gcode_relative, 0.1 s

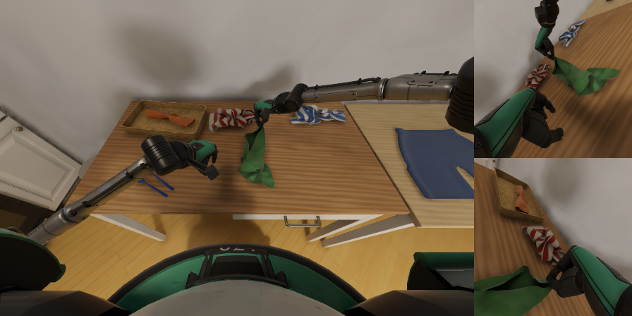R 601 -93 916, 8 6 -99, 81 57 10, 0, tips 8 41 123, 18 44 123, 7 45 63, -10 42 56, -22 42 51. L 377 90 933, 4 -2 -100, -91 42 -4, 20, tips 15 -23 125, 16 -71 125, 6 -43 75, -10 -40 66, -21 -39 60. Base. Head 0 52. Camera 95 0 1376, 58 0 -82, 0 -100 0

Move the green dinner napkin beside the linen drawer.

T2 G91 G1 X-0.1 Y-2.9 Z-0.3 A0.0 B0.0 C0.0 S22.3
T2 M100 (thumb) -0.2 3.5 0.0
T2 M100 (index) -0.9 -2.9 0.0
